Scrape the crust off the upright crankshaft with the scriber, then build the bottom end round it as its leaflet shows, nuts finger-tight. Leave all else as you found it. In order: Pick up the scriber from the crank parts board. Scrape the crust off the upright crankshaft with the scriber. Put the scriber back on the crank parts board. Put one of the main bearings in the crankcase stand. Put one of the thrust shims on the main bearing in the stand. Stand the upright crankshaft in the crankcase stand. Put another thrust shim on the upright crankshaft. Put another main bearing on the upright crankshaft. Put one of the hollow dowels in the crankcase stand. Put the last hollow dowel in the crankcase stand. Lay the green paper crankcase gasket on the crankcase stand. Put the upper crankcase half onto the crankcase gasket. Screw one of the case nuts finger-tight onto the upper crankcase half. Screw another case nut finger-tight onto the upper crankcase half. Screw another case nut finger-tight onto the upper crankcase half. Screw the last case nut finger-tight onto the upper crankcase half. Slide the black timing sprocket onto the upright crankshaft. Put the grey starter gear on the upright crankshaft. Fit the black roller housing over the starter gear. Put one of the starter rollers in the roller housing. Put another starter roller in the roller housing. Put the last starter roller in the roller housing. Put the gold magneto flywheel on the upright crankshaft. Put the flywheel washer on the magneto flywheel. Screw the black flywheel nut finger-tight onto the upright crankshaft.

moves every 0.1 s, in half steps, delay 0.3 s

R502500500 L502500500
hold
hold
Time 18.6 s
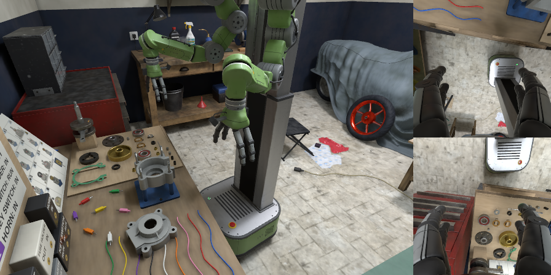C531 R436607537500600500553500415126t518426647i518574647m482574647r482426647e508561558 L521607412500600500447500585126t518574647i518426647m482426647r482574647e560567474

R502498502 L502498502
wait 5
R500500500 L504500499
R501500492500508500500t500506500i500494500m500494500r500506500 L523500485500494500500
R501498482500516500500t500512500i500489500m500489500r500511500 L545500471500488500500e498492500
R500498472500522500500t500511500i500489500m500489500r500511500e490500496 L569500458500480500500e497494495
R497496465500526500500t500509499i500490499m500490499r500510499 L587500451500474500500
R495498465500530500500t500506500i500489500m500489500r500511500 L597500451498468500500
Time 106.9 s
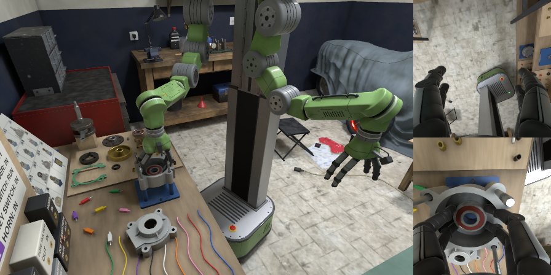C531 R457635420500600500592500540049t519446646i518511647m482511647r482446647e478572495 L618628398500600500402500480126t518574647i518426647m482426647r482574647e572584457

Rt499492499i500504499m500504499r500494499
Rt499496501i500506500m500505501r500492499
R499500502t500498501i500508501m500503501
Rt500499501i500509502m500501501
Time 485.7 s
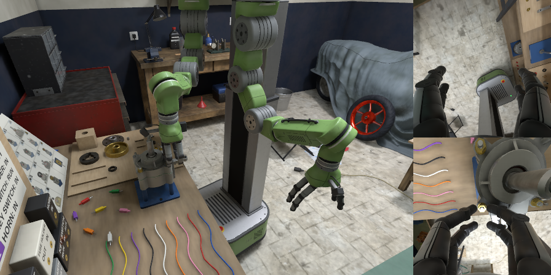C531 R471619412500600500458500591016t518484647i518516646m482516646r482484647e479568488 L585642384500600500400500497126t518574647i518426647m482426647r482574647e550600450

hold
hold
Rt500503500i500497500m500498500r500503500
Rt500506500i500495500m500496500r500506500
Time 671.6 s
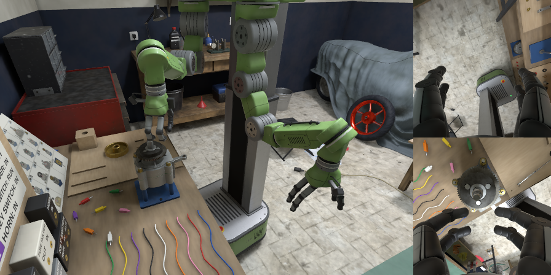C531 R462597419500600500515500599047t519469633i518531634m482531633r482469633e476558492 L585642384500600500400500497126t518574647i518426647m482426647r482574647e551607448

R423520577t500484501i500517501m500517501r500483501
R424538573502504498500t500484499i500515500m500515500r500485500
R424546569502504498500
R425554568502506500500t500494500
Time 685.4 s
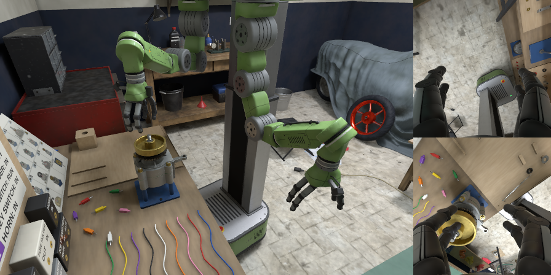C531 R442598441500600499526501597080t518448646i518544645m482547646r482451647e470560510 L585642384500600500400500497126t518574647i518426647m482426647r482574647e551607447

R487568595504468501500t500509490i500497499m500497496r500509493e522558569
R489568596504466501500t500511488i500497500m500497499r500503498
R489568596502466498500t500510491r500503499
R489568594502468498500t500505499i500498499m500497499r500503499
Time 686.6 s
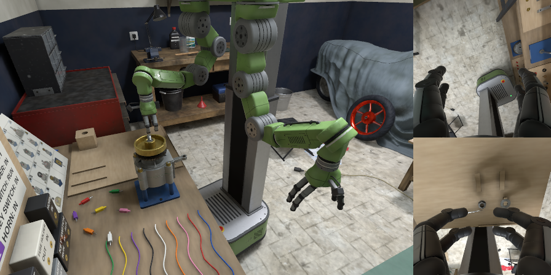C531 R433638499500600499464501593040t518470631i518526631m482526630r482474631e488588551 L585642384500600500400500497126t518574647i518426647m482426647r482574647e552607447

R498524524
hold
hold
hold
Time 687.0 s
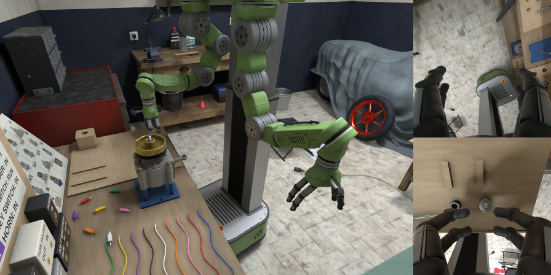C531 R431649512500600499460501592038t518473631i518526631m482527630r482473631e495590555 L585642384500600500400500497126t518574647i518426647m482426647r482574647e552607447

R500514502
R499526504
R500528502
R500520502
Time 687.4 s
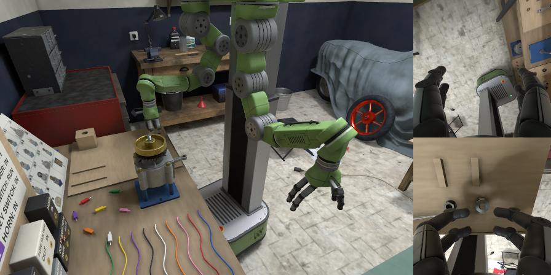C531 R431650513500600500460500592037t518473631i518526631m482527630r482473631e496591555 L585642384500600500400500497126t518574647i518426647m482426647r482574647e551607447

R500510502
R500504502
hold
hold
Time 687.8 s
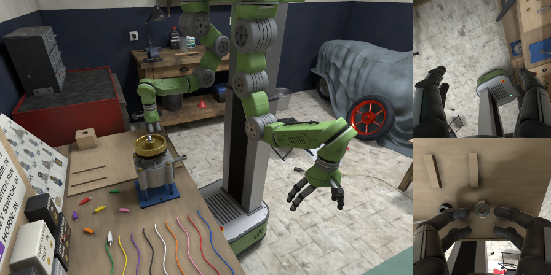C531 R431655513500600500460500592037t518473631i518526631m482527630r482473631e496592555 L585642384500600500400500497126t518574647i518426647m482426647r482574647e551607447

Rt500505500i500495500m500495500r500505500
hold
Ri500495500m500495500r500505500
Rt500502500i500495500m500495500r500505500
Rt500502500i500495500m500495500r500505500
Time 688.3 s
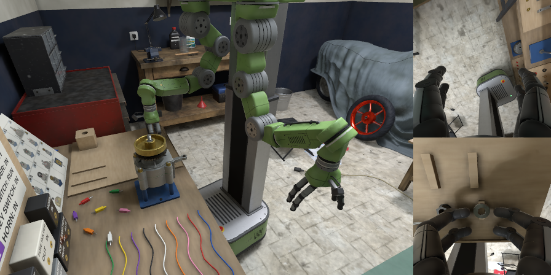C531 R431656513500600500460500592035t518474631i518526631m482526630r482474631e496592555 L585642384500600500400500497126t518574647i518426647m482426647r482574647e551607447

Rt500502500i500495500m500495500r500505500
Rt500503500i500495500m500495500r500505500
Rt500499500i500500499m500495501r500505500
Rm500495500r500505500
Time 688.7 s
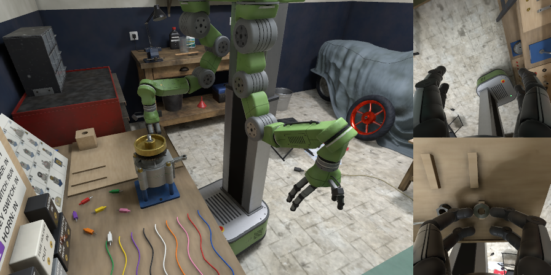C531 R431656513500600500460500592024t518479631i518519631m482519630r482481631e496592555 L585642384500600500400500497126t518574647i518426647m482426647r482574647e551607447

Rm500495500r500505500
Rt500499500m500495500r500505500
Rm500495500r500505500
Rm500495500r500505500
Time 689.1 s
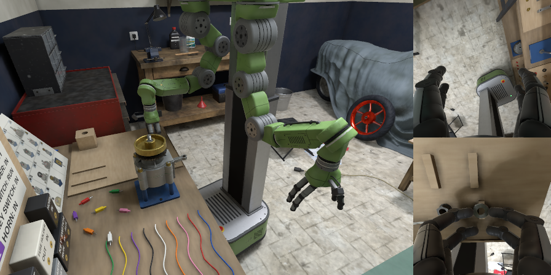C531 R431656513500600500460500592023t518479631i518518630m482513631r482486631e496592555 L585642384500600500400500497126t518574647i518426647m482426647r482574647e551607447

Rt500503500m500497500r500503500
Rt500507499i500496499m500497498r500503498
Rt500505500i500498501m500497500r500503500
Rt500503499i500498499m500497498r500503498
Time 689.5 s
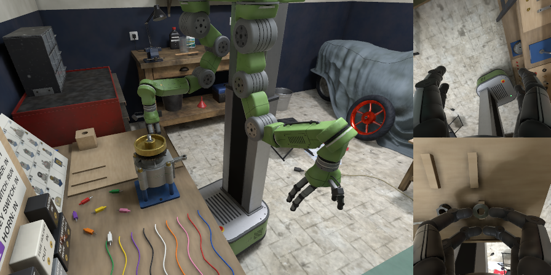C531 R431656513500600500460500592025t518478631i518518630m482508631r482492631e496592555 L585642384500600500400500497126t518574647i518426647m482426647r482574647e551607447

Rt500504498i500493497m500494497r500506497
Rr500506496
Rt500505498m500494496r500506496
Ri500492496m500493496r500507496
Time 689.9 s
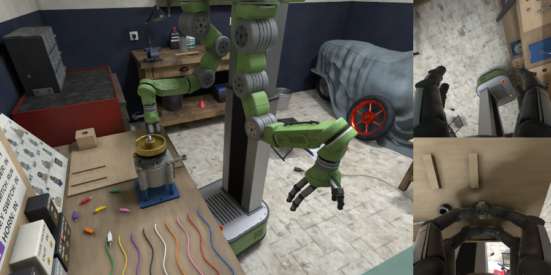C531 R431656513500600500460500592022t518481631i518519631m482506631r482494631e496592555 L585642384500600500400500497126t518574647i518426647m482426647r482574647e551607447

hold
R500496502t500506497i500490495m500492495r500508495
R500486502
R500474502
R500464502
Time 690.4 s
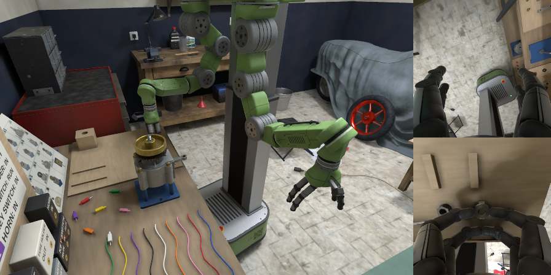C531 R431656513500600500460500592021t518481631i518519630m482506630r482494630e496592555 L585642384500600500400500497126t518574647i518426647m482426647r482574647e551607447

R500468502
R500482502
hold
R500500500
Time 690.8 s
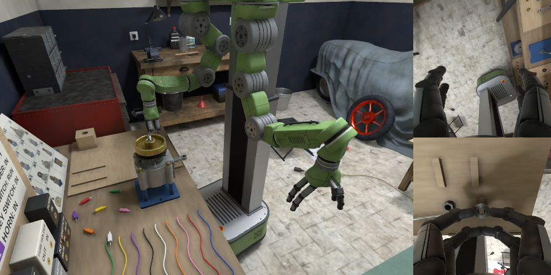C531 R431650513500600500460500592021t518481631i518518630m482506630r482494630e496591556 L585642384500600500400500497126t518574647i518426647m482426647r482574647e551607447

hold
R504496489
R514486468
R522474445
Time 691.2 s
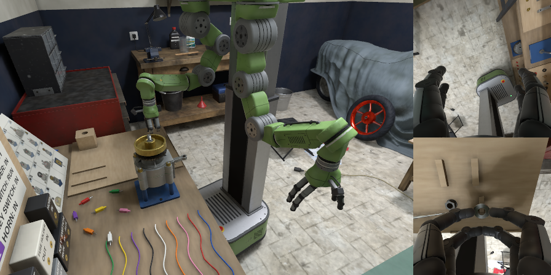C531 R431649513500600500460500592021t518481631i518518630m482506630r482494630e496590555 L585642384500600500400500497126t518574647i518426647m482426647r482574647e551607447

R526462427
R530452416
R529446410
R529442410
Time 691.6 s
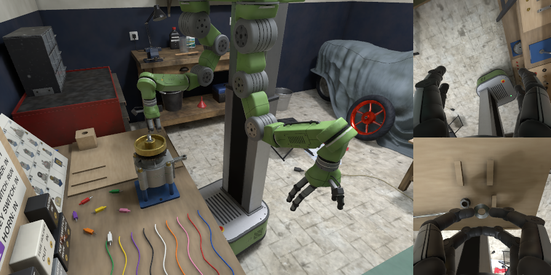C531 R435645505499600500460500592021t518481631i518518630m482506630r482494630e494590555 L585642384500600500400500497126t518574647i518426647m482426647r482574647e551607447

R527438409
R524436411
R524436413
R522436415
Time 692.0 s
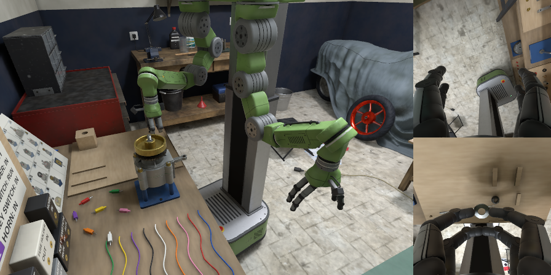C531 R441634486499600501460499592021t518481631i518518630m482506630r482494630e486587548 L585642384500600500400500497126t518574647i518426647m482426647r482574647e551607447

R522434413
R520432412
R520434414
R520434412
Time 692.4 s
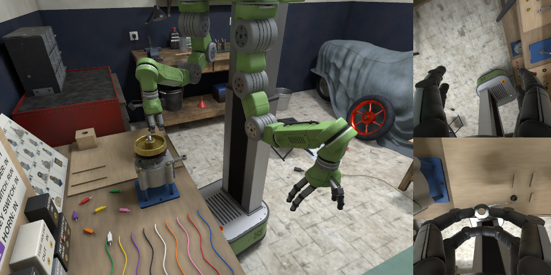C531 R446621467500600501460499592021t518481631i518518630m482506630r482494630e479581535 L585642384500600500400500497126t518574647i518426647m482426647r482574647e551607447

R520436412
R521436410
R519438410
R519446410e494436422
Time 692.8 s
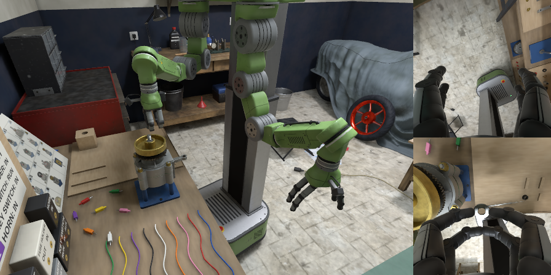C531 R450607448500600501460499592021t518481631i518518630m482506630r482494630e475570519 L585642384500600500400500497126t518574647i518426647m482426647r482574647e551607447

R518458414e497440426
R513482429e499468439
R508510455
R504522478
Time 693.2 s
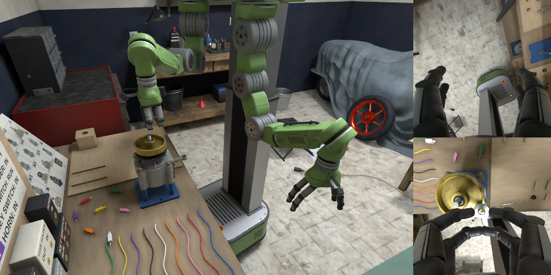C531 R454595429500600501460499592021t518481631i518518630m482506630r482494630e473558501 L585642384500600500400500497126t518574647i518426647m482426647r482574647e551607447

R499514496
hold
R499500504
hold
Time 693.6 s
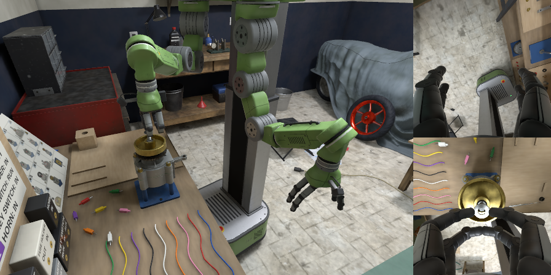C531 R456596420500600501460499592021t518481631i518518630m482506630r482494630e473554492 L585642384500600500400500497126t518574647i518426647m482426647r482574647e551607448

R502504502
R502512502
R501518504
R501522504
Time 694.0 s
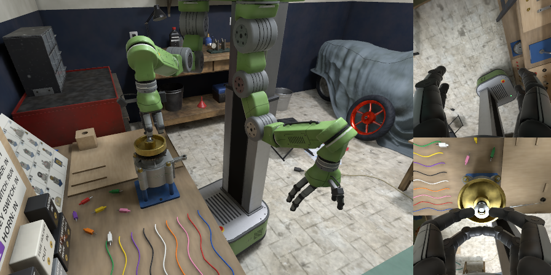C531 R455597420500600500460500592021t518481631i518518630m482506630r482494630e473555492 L585642384500600500400500497126t518574647i518426647m482426647r482574647e551607448

R499522504
R499520504
R500512502
R502504502
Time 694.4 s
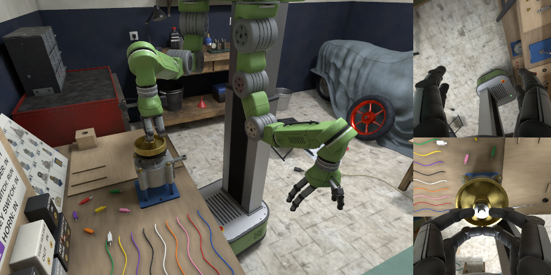C531 R456601420500600500460500592021t518481631i518518630m482506630r482494630e473557493 L585642384500600500400500497126t518574647i518426647m482426647r482574647e551607448

hold
hold
hold
Rt500504499i500495498m500495498r500505498
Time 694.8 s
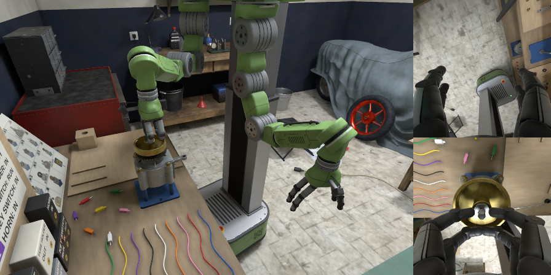C531 R456603420500600500460500592021t518481631i518518630m482506630r482494630e473560493 L585642384500600500400500497126t518574647i518426647m482426647r482574647e551607448

Rt500499500i500499500m500499500r500501500
Ri500501500m500501500r500499500
Rt500498500i500502500m500502500r500498500
Rt500497500i500503500m500502499r500498499
Rt500497500i500504500m500503499r500497499
Rt500492501i500508500m500512500r500488500
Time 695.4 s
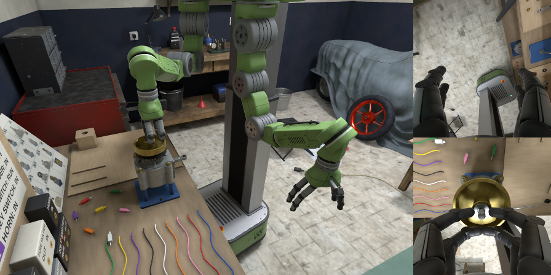C531 R456603420500600500460500592022t518481631i518518631m482507631r482493631e473560493 L585642384500600500400500497126t518574647i518426647m482426647r482574647e551607448

Rt500490501i500511500m500518500r500482500
Rt500495500i500507500
Rt500500499i500502500m500509500r500491500
R499494504t500503499i500498500
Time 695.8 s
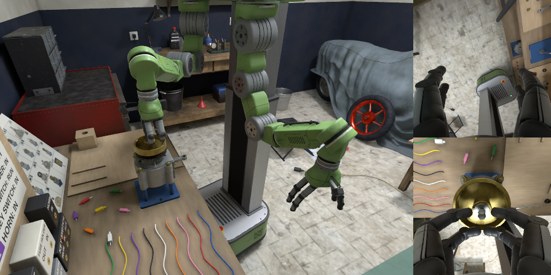C531 R456603420500600500460500592032t518476631i518523631m482511630r482488630e473560493 L585642384500600500400500497126t518574647i518426647m482426647r482574647e551607448

R499484504i500497500
R502472502
R502466502
R502472502
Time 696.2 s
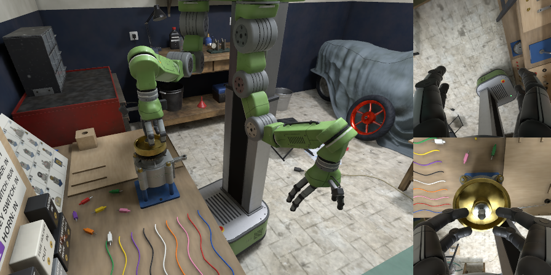C531 R455603420500600500460500592042t518472631i518529631m482526630r482474630e473559493 L585642384500600500400500497126t518574647i518426647m482426647r482574647e551607448

hold
R501496504
R499498504
hold
